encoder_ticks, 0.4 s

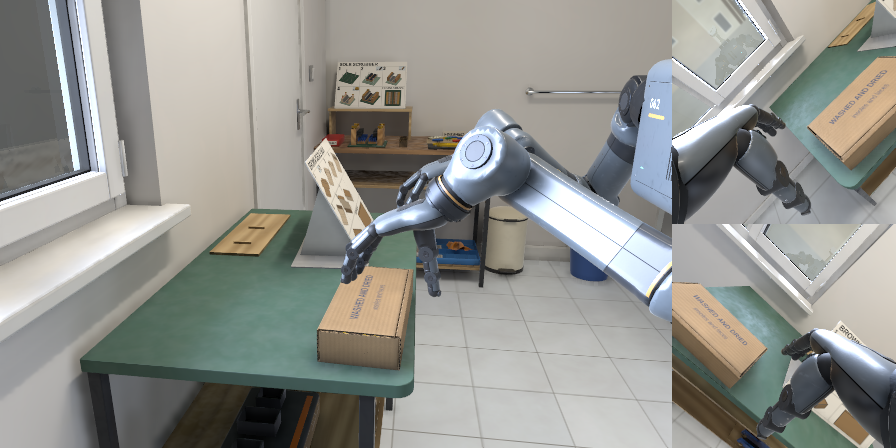R joints 0 37 -17 140 13 -82 33, 491 -213 178, 17 -1 -99, 98 10 17, 96, tips 17 -13 122, 29 102 125, 6 107 125, -18 107 121. L joints 19 53 -25 128 35 -74 37, 557 192 189, 10 -1 -99, -96 25 -10, 96, tips 17 13 122, 29 -106 123, 6 -107 125, -18 -107 121. Torso joints 630. Base. Camera 546 909 489, 13 -95 -29, -99 -13 -1
2045,2471,1854,3642,2193,1115,2424,96,17,-13,122,29,102,125,6,107,125,-18,107,121,2267,2655,1768,3502,2443,1205,2467,96,17,13,122,29,-106,123,6,-107,125,-18,-107,121,630,0,0,2048

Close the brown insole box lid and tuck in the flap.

done
